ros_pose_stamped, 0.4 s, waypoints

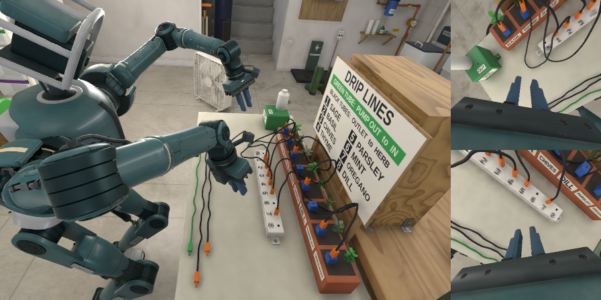R 503 -116 912, 38 4 -92, 71 -65 27, 17. L 542 246 974, 37 -4 -93, -73 -63 -26, 21. Base. Camera 429 -582 1435, 4 77 -64, 100 -1 6
right_pose: {position: {x: 0.5029, y: -0.1161, z: 0.9116}, orientation: {x: 0.889, y: 0.415, z: 0.183, w: 0.064}}
right_gripper: {position: 0.0168}
left_pose: {position: {x: 0.5421, y: 0.2460, z: 0.9738}, orientation: {x: -0.885, y: 0.425, z: -0.180, w: 0.063}}
left_gripper: {position: 0.0206}
base: {forward: 0.0000, left: 0.0000, turn_left: 0.000}

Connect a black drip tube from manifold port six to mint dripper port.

right_pose: {position: {x: 0.4607, y: -0.1717, z: 0.9224}, orientation: {x: 0.829, y: 0.544, z: 0.016, w: 0.129}}
right_gripper: {position: 0.0208}
left_pose: {position: {x: 0.4762, y: 0.3047, z: 0.9550}, orientation: {x: -0.828, y: 0.545, z: -0.020, w: 0.129}}
left_gripper: {position: 0.0197}
